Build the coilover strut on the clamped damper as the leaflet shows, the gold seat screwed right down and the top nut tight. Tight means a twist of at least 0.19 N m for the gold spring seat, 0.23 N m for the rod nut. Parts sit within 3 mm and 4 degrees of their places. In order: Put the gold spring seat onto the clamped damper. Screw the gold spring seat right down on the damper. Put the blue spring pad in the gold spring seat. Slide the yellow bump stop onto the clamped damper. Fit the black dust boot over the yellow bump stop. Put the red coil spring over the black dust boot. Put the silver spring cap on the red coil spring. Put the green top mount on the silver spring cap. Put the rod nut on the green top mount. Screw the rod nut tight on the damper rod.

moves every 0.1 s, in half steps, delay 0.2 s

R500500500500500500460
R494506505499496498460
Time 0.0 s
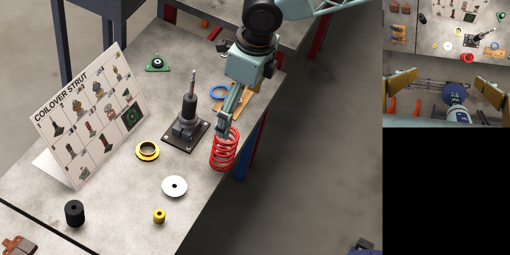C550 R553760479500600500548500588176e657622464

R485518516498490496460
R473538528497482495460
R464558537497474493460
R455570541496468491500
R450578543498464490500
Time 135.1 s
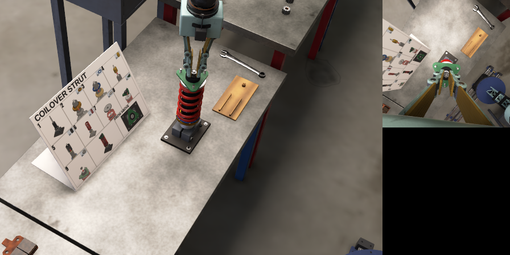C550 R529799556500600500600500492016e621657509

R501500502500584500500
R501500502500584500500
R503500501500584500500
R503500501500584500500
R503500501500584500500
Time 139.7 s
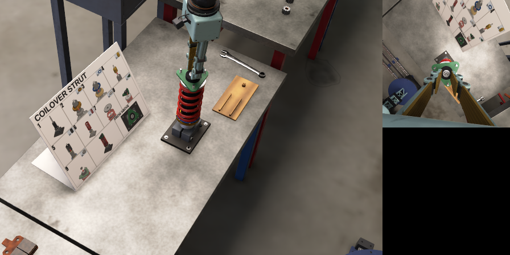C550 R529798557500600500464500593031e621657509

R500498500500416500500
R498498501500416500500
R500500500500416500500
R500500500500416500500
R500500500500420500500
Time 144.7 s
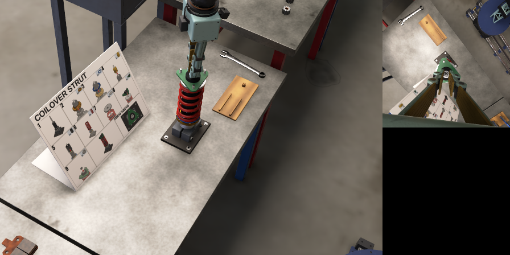C550 R529799557500600500517500401016e621658509

R500500500500534500500
hold
hold
R500500500500500500515
hold
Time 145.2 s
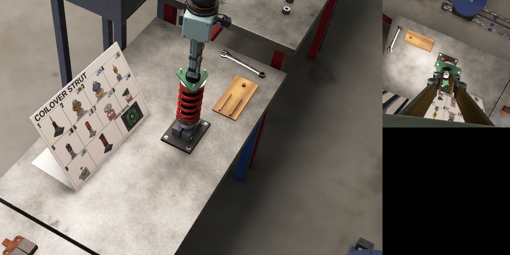C550 R529799557500600500475500403016e621658509

hold
hold
hold
R500500500500484500500
R501498502500460500500
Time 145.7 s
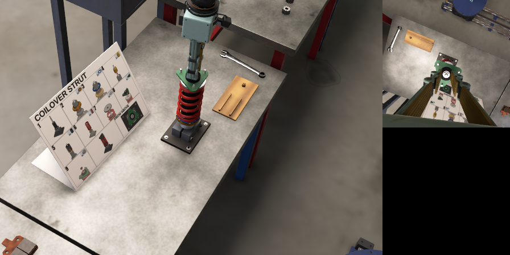C550 R529799557500600500475500403031e621658509

R501498502500438500500
R500498500500426500500
R500500500500418500500
R500500500500416500500
R502500499500416500500
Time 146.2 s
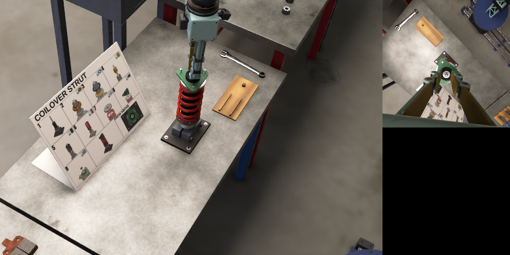C550 R529798557500600500521500402031e621657509

R500500500500416500500
R499498498500416500500
R500500500500416500500
R500500500500416500500
R500500500500416500500
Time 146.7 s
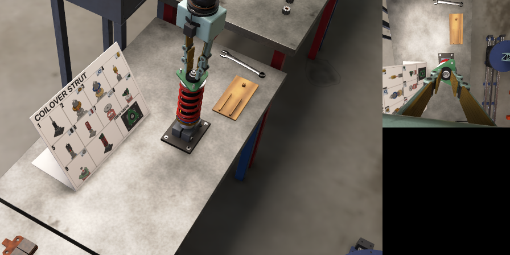C550 R529798557500600500583500445031e621657509

R500500500500416500500
R500500500500416500500
R500500500500416500500
R500502500500416500500
R500500500500416500500
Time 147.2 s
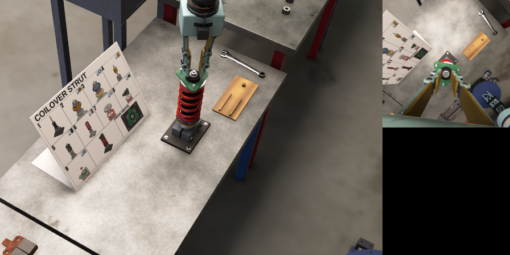C550 R529798557500600500598500519031e621657509

R501500502500416500500
R501500502500418500500
R502500499500418500500
R500500500500416500500
R500500500500416500500
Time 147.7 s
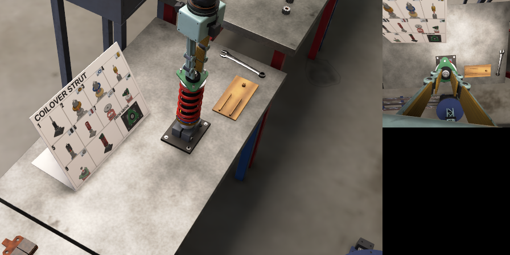C550 R529798557500600500558500582031e621657509

R500500500500416500500
R500500500500416500500
R500500500500416500500
R500500500500416500500
R500500500500416500500
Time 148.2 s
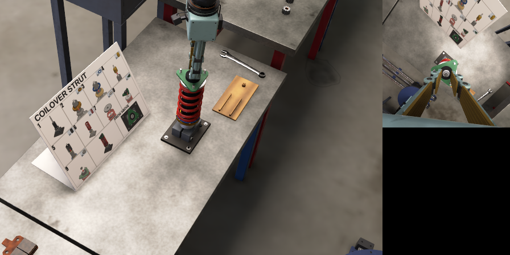C550 R529798557500600500485500599031e621657509

R500498500500416500500
R500500500500416500500
R500500500500416500500
R500500500500418500500
R498500501501416502500
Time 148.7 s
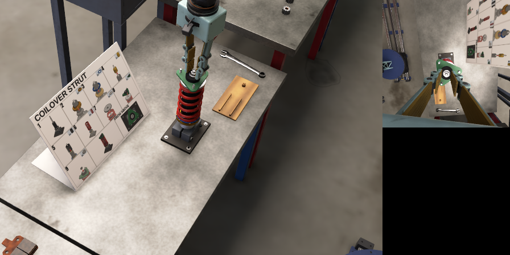C550 R529798557500600500416500554031e621657509

R498500501501416502500
R500500500500422500500
R502500499500430500500
R500502500500448500500
R500500500500474500500
